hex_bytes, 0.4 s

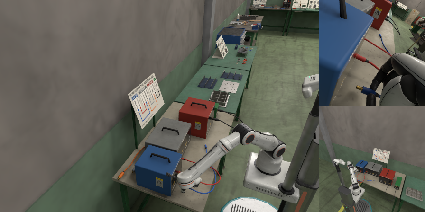R 137 1253 1007, -12 99 9, 51 -2 86, 0, tips 25 50 154, 26 79 157, 9 64 89, -14 61 80, -31 59 72. Base. Camera 1318, -1 52 85, 100 3 0

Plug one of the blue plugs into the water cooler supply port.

9127E282B800800800FFA800800800800800800800800800800800800800800800800800800
